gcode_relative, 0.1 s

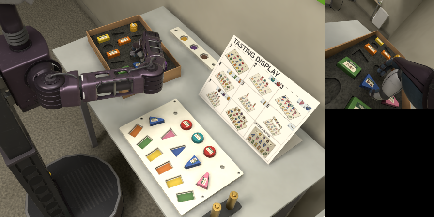R 500 64 74, 0 0 -100, 10 100 0, 46, tips 13 10 104, 20 69 105, 5 68 105, -9 34 56, -18 33 50. Base. Camera -32 -921 1119, 35 52 -78, 83 -55 0

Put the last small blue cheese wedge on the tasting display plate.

G4 P0
